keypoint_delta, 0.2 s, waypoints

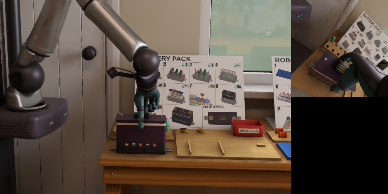R -7 384 1360, 0 100 0, 4 0 100, 87, tips 15 -4 124, 24 98 126, 6 98 125, -10 40 66, -21 39 59. Base. Camera 475, 0 22 98, 100 -1 0

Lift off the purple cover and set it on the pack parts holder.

R500500500501500511500500488t500507500i500496500m500495500r500500500l500500500 B500500500
